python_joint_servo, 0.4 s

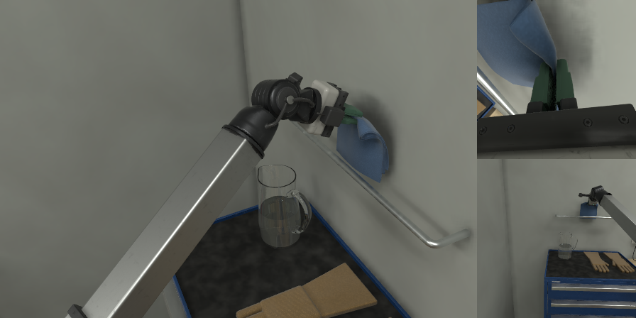R joints 24 119 286 366 -22 -58 -68, 1012 -543 1412, 64 -63 -43, 31 -31 90, 5. Camera 179 -700 1873, 74 38 -55, 39 -91 -10
arm.servo_j([0.420, 2.072, 0.286, 0.366, -0.384, -1.012, -1.194])
arm.gripper.move(0.005)

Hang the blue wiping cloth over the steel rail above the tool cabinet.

arm.servo_j([0.410, 2.021, 0.257, 0.336, -0.454, -0.881, -1.130])
